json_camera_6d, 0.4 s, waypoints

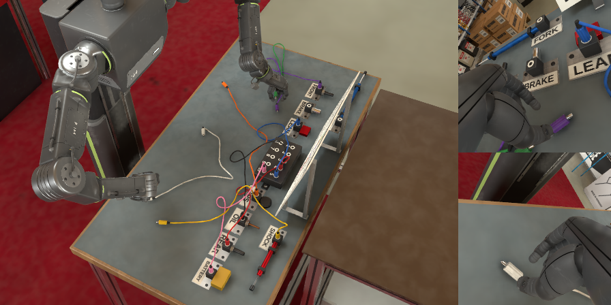R -262 131 1618, 3 62 78, -16 -77 62, 11, tips 13 23 105, 13 56 105, 5 36 62, -8 34 55, -18 33 50. L 180 -198 1855, 3 62 78, -100 3 2, 13, tips 13 -22 105, 13 -57 105, 5 -37 62, -9 -34 55, -17 -33 50. Base. Camera 1381, -3 -63 -78
{"right": {"position": [-0.262, 0.131, 1.618], "rotation": [-0.986, 0.147, -0.073, -0.161, -0.769, 0.619], "gripper": 0.011, "thumb": [0.013, 0.023, 0.105], "index": [0.013, 0.056, 0.105], "middle": [0.005, 0.036, 0.062], "ring": [-0.008, 0.034, 0.055], "little": [-0.018, 0.033, 0.050]}, "left": {"position": [0.180, -0.198, 1.855], "rotation": [0.008, 0.784, -0.621, -1.000, 0.025, 0.018], "gripper": 0.013, "thumb": [0.013, -0.022, 0.105], "index": [0.013, -0.057, 0.105], "middle": [0.005, -0.037, 0.062], "ring": [-0.009, -0.034, 0.055], "little": [-0.017, -0.033, 0.050]}, "base": [0.000, 0.000, 0.000]}

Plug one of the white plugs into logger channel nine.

{"right": {"position": [-0.261, 0.135, 1.627], "rotation": [-0.987, 0.148, -0.062, -0.154, -0.769, 0.620], "gripper": 0.012, "thumb": [0.012, 0.023, 0.105], "index": [0.012, 0.056, 0.105], "middle": [0.005, 0.036, 0.062], "ring": [-0.008, 0.034, 0.055], "little": [-0.017, 0.033, 0.049]}, "left": {"position": [0.180, -0.198, 1.856], "rotation": [-0.004, 0.783, -0.622, -1.000, 0.015, 0.025], "gripper": 0.013, "thumb": [0.013, -0.020, 0.104], "index": [0.012, -0.057, 0.105], "middle": [0.005, -0.037, 0.062], "ring": [-0.009, -0.035, 0.054], "little": [-0.018, -0.033, 0.049]}, "base": [0.000, 0.000, 0.000]}
